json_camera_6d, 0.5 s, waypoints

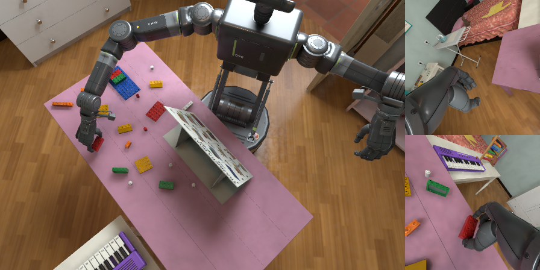R -474 36 1220, -3 36 93, -34 87 -35, 37, tips 15 11 125, 14 83 125, 6 44 65, -10 40 58, -21 40 52. L 500 37 875, -3 36 93, 9 -93 36, 26, tips 15 -26 124, 21 -67 126, 4 -67 125, -12 -68 122, -28 -70 109. Base. Camera 1223, 3 -37 -93
{"right": {"position": [-0.474, 0.036, 1.220], "rotation": [0.942, 0.323, -0.098, -0.336, 0.874, -0.351], "gripper": 0.037, "thumb": [0.015, 0.011, 0.125], "index": [0.014, 0.083, 0.125], "middle": [0.006, 0.044, 0.065], "ring": [-0.010, 0.040, 0.058], "little": [-0.021, 0.040, 0.052]}, "left": {"position": [0.500, 0.037, 0.875], "rotation": [-0.996, -0.093, 0.004, 0.088, -0.927, 0.365], "gripper": 0.026, "thumb": [0.015, -0.026, 0.124], "index": [0.021, -0.067, 0.126], "middle": [0.004, -0.067, 0.125], "ring": [-0.012, -0.068, 0.122], "little": [-0.028, -0.070, 0.109]}, "base": [0.000, 0.000, 0.000]}

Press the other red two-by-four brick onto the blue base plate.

{"right": {"position": [-0.477, -0.021, 1.214], "rotation": [0.920, 0.374, -0.118, -0.391, 0.854, -0.343], "gripper": 0.023, "thumb": [0.017, 0.045, 0.117], "index": [0.018, 0.048, 0.117], "middle": [0.006, 0.045, 0.063], "ring": [-0.010, 0.042, 0.056], "little": [-0.021, 0.041, 0.051]}, "left": {"position": [0.499, 0.037, 0.875], "rotation": [-0.996, -0.094, 0.004, 0.089, -0.927, 0.366], "gripper": 0.026, "thumb": [0.015, -0.026, 0.124], "index": [0.021, -0.067, 0.126], "middle": [0.004, -0.067, 0.125], "ring": [-0.012, -0.069, 0.122], "little": [-0.028, -0.070, 0.109]}, "base": [0.000, 0.000, 0.000]}
